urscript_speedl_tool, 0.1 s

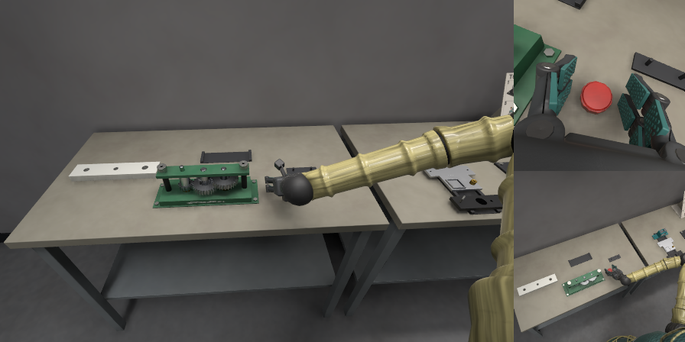R 77 610 658, -14 61 78, 98 0 18, 67. Base. Head -14 40. Camera 646, 0 65 76, 100 0 0

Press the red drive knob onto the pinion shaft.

speedl(in_tool([-0.001, 0.001, -0.004, 0.00, 0.00, 0.00]), a=5)
rq_move(103)
set_base([0.000, 0.000, 0.00])
set_head([0.00, 0.00])
